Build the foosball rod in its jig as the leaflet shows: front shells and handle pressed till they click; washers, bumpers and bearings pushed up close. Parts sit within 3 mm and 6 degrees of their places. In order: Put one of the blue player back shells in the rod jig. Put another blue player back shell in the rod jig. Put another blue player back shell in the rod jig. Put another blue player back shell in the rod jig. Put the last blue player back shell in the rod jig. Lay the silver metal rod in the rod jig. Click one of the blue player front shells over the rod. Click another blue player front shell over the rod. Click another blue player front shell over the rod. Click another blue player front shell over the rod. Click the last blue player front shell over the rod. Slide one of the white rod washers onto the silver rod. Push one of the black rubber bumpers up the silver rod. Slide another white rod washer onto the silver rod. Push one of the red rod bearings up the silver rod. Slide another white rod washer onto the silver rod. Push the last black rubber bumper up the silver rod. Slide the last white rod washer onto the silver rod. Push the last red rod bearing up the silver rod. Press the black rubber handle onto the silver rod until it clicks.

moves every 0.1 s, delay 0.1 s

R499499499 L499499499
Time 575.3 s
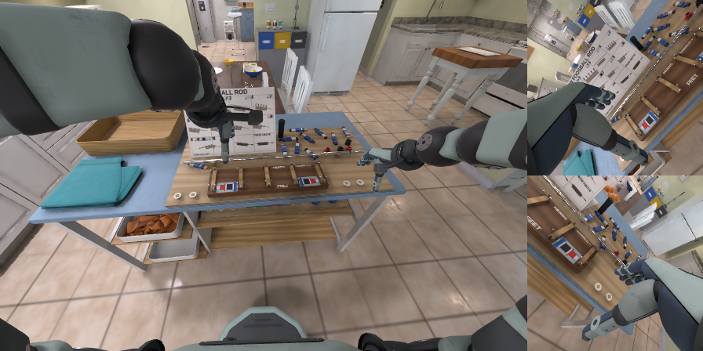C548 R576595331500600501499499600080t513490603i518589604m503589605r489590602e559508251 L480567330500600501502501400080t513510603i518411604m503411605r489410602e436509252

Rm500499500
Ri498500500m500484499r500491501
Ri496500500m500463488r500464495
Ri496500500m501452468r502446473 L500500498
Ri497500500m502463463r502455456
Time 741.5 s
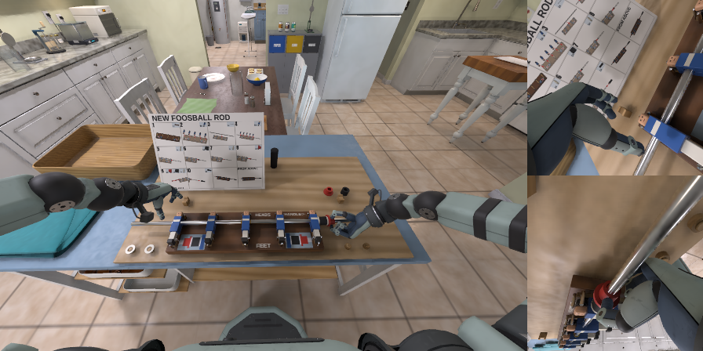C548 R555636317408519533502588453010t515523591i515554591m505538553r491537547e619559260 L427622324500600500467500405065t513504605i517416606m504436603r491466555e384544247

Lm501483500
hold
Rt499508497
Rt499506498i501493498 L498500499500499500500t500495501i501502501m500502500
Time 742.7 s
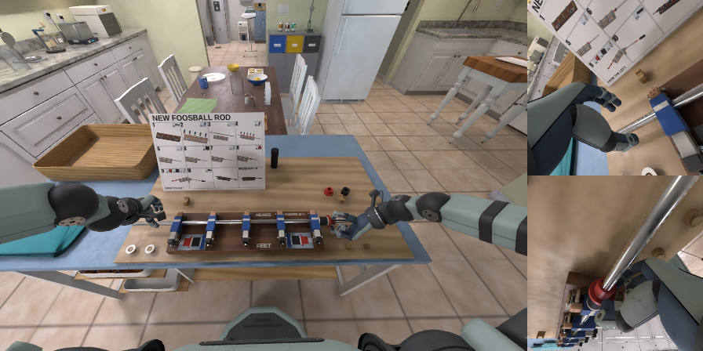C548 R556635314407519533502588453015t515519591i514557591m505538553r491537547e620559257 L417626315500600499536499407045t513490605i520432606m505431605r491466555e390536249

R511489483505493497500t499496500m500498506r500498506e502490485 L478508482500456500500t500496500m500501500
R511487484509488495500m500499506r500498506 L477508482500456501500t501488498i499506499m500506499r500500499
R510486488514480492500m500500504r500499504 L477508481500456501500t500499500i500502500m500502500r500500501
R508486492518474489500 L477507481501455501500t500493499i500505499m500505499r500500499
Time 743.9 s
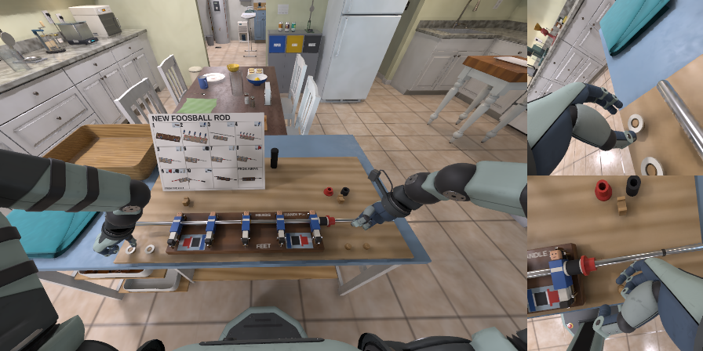C548 R566623306427561469542576549024t514514591i514565592m505536562r492534555e606531253 L395638297500600500596500528037t512485605i520436605m505435605r491466556e412534275

R502494509523469487500
R503495511523469487500
R503497512522469487500
R503498514522469487500
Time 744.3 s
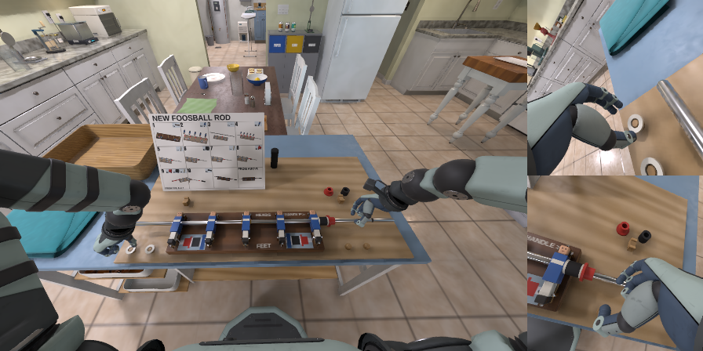C548 R568621311458584466523546586024t514514591i514565592m505536562r492534555e601525252 L396638297500600500596500527037t512485605i520436605m505435605r491466556e412534276

R503499516523469487500
R503500517522470487500 L500500499
R503501516520472488500
R503502516518475490500e511511503
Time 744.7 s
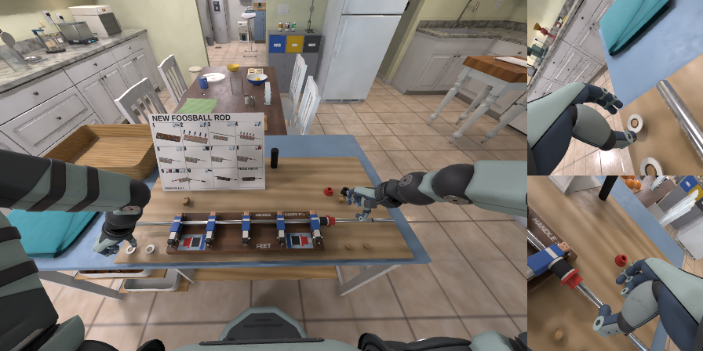C548 R571621319488598483487515598024t514514591i514565592m505536562r492534555e600525252 L396638297500600500596500527037t512485605i520436605m505435605r491466556e412534276

R502503513514482493500e511511503
R502502508509489495500e506508503
R501501503504494497500
hold
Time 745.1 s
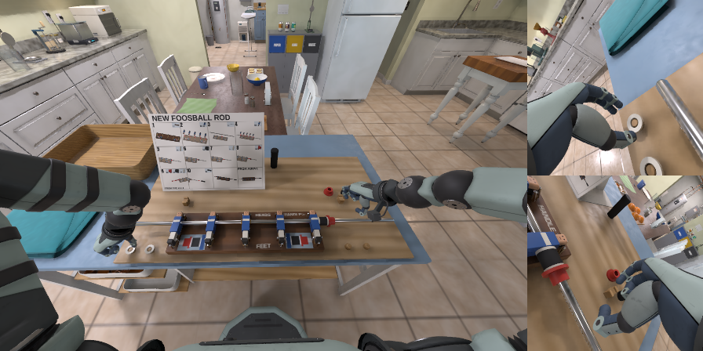C548 R572623324500600500464500593024t514514591i514565592m505536562r492534555e604528253 L396638297500600500596500527037t512485605i520436605m505435605r491466556e411534275

hold
hold
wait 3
L499500500
hold
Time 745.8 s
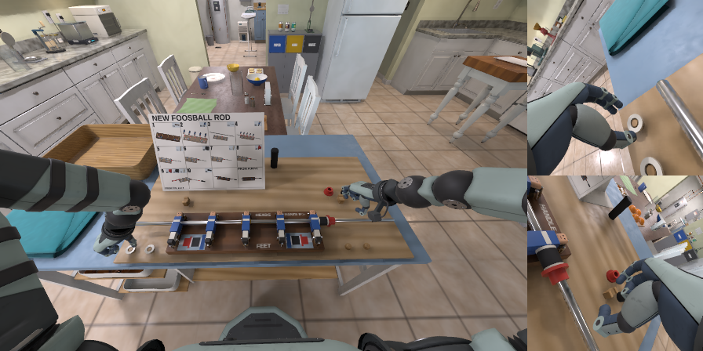C548 R572623324500600500464500593024t514514591i514565592m505536562r492534555e604529253 L395638298500600500596500527037t512485605i520436605m505435605r491466556e412534276

hold
hold
L500503498
L500507498
L500512499
